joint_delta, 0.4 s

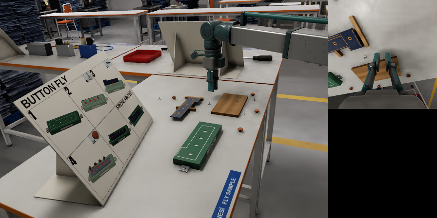R joints 5 92 178 178 0 -92 -7, 861 -75 50, 0 0 -100, 3 -100 0, 14. Torso joints 605. Base. Camera 262 778 468, 65 -62 -44, -71 -70 -8

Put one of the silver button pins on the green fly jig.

R495502499499500498510500
